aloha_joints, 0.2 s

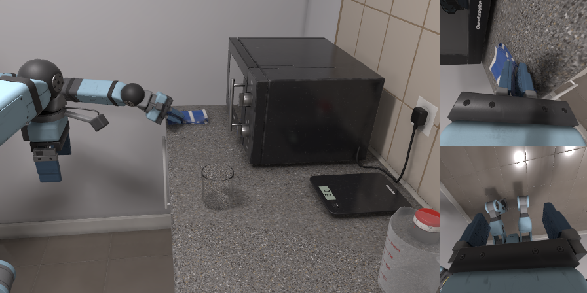R joints 103 33 -87 100 -78 98 -112, 573 -139 186, 0 0 -100, 0 -100 0, 94. L joints 64 44 -61 78 -146 44 -36, 846 398 29, 87 0 -50, -49 -21 -85, 11. Torso joints 217. Camera 788 -878 617, 14 87 -48, 99 -14 3
[1.110, 0.776, -1.069, 1.356, -2.541, 0.765, -0.628, 0.12, 1.795, 0.578, -1.521, 1.737, -1.355, 1.708, -1.962, 1.00, 0.217]

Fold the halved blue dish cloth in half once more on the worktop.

[1.112, 0.774, -1.068, 1.355, -2.541, 0.767, -0.628, 0.12, 1.795, 0.578, -1.522, 1.736, -1.355, 1.708, -1.962, 1.00, 0.217]
